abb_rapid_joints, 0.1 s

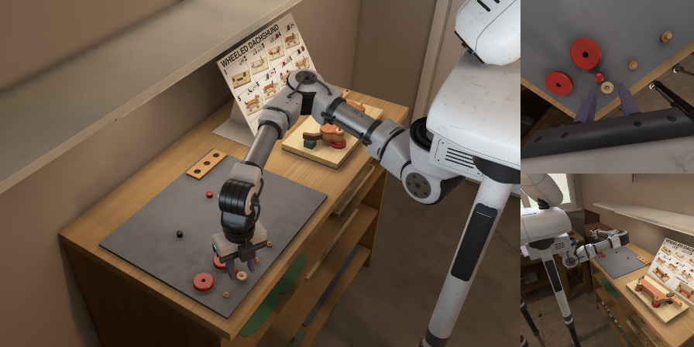R joints 15 100 -94 119 -83 82 -46, 545 294 41, 0 0 -100, -51 -86 0, 38. Torso joints 620. Base. Camera 88 900 956, 42 -64 -64, -84 -54 -1
MoveAbsJ [15.4,100.4,-93.9,119.5,-82.9,81.7,-46.2], vmax, fine, tool0;
g_MoveTo 37.7;
Set_torso [619.9];
Set_base [0.0,0.0,0.0];

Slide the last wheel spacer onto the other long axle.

MoveAbsJ [15.1,99.7,-95.1,119.5,-84.1,81.0,-46.0], vmax, fine, tool0;
